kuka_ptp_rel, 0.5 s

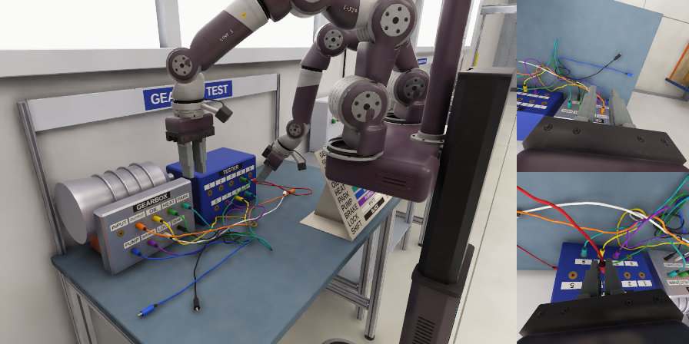R joints -35 27 55 87 18 -23 -7, 437 39 1003, 51 20 -84, -38 93 -1, 12. L joints 41 -13 71 68 0 54 -40, 329 423 1176, 0 0 -100, -1 100 0, 25. Torso joints 898. Base. Camera -201 861 1431, 58 -73 -36, -79 -62 0

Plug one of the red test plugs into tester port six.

R: PTP_REL {A1 -14.41, A2 31.13, A3 -35.33, A4 -6.78, A5 64.25, A6 -1.48, A7 -35.06}
R: GRIP(0.0)
L: PTP_REL {A1 -0.08, A2 -0.26, A3 0.07, A4 0.20, A5 -0.03, A6 -0.05, A7 0.10}
